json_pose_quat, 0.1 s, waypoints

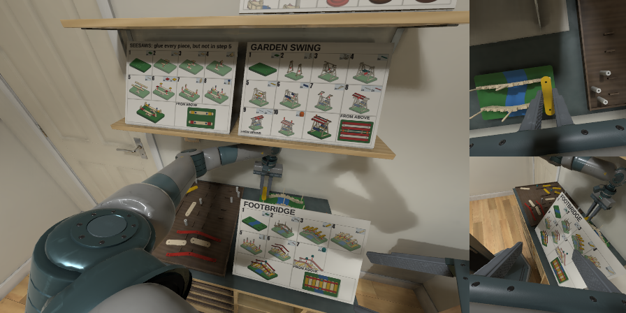R 393 -61 344, -1 71 -71, 100 1 0, 113. L 652 335 99, -9 -5 -99, -50 87 0, 21. Base. Head 42 36. Camera 121 59 747, 60 54 -59, 67 -74 0
{"right": {"position": [0.393, -0.061, 0.344], "rotation": [0.273, -0.651, -0.655, -0.268], "gripper": 0.113}, "left": {"position": [0.652, 0.335, 0.099], "rotation": [0.052, 0.257, -0.965, 0.014], "gripper": 0.021}, "base": [0.000, 0.000, 0.000], "head": [0.732, 0.629]}

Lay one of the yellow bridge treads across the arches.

{"right": {"position": [0.392, -0.061, 0.344], "rotation": [0.267, -0.653, -0.657, -0.266]}, "left": {"position": [0.653, 0.335, 0.099], "rotation": [0.047, 0.256, -0.965, 0.012], "gripper": 0.015}, "base": [0.000, 0.000, -0.001], "head": [0.716, 0.631]}
